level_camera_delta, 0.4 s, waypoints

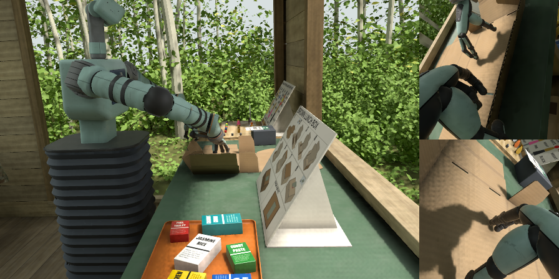R 20 413 1336, 0 100 0, 48 0 87, 81, tips 13 -10 103, 18 89 104, 3 90 106. L -104 372 1524, 0 100 0, -71 -1 71, 26, tips 13 -12 90, 13 -67 91, 5 -36 62. Base. Camera 434, -1 24 97, 100 6 0

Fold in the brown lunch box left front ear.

R499520505500500500500t500500500i500500500m500500500 L530520504500503500501t500500500i500500500m500500499 B500500500
